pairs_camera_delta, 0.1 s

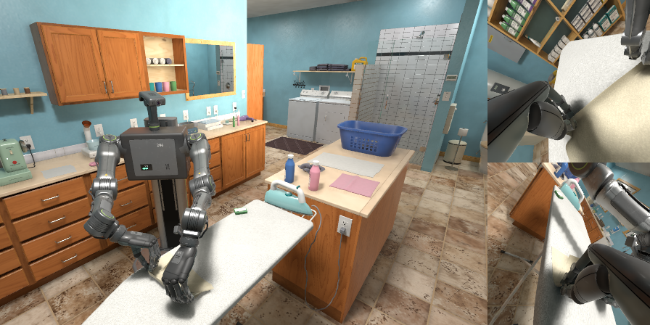R -354 389 957, 21 97 13, 91 -25 34, 0, tips 18 45 149, 26 59 149, 5 59 150, -15 58 145, -33 60 130. L -197 437 827, 22 95 23, 56 -32 76, 0, tips 21 -52 147, 25 -70 149, 4 -58 150, -15 -58 145, -33 -61 130. Camera 1611, -1 -93 -36

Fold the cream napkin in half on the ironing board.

R: position x=-3 y=+3 z=-2 rotation rx=-0.1 ry=+0.0 rz=+0.2 thumb thumb_x=+2 thumb_y=+20 thumb_z=-7 index index_x=-2 index_y=-10 index_z=-4 middle middle_x=+0 middle_y=-6 middle_z=-3 ring ring_x=+0 ring_y=+1 ring_z=+0 little little_x=+0 little_y=+1 little_z=+0 | L: position x=-3 y=+4 z=-1 rotation rx=-1.3 ry=+0.4 rz=+0.2 thumb thumb_x=-2 thumb_y=-12 thumb_z=-5 index index_x=+0 index_y=+7 index_z=-2 middle middle_x=+1 middle_y=+6 middle_z=-3 little little_x=+0 little_y=+0 little_z=+0
